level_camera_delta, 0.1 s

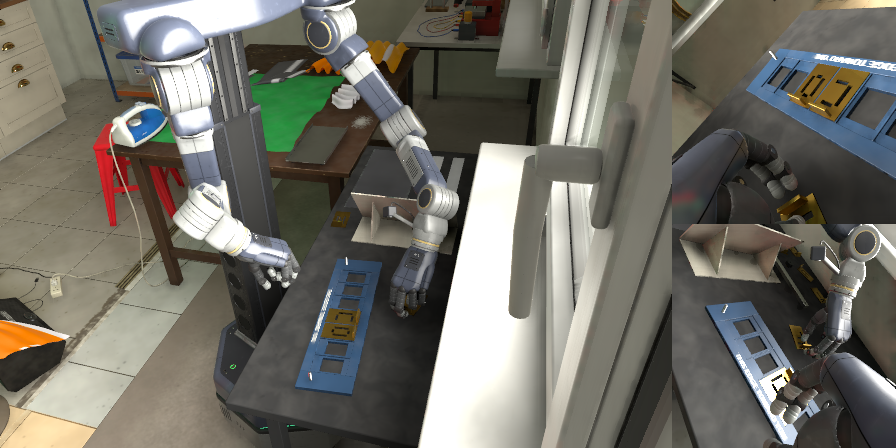R -178 728 847, 0 100 1, 95 0 30, 20, tips 15 29 124, 23 64 126, 6 65 125, -10 40 66, -21 39 59. L 92 839 873, 0 100 -1, 56 1 83, 22, tips 15 -28 124, 23 -65 125, 6 -66 125, -10 -40 66, -22 -39 60. Base. Camera 1579, -4 57 82, 100 7 0

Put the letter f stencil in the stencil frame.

R500500500500500500501t500500500i500500500m500500500r500501500l500500499 L500500500500500500494t500494500i500504500m500505500r500500499l500500500 B500500500
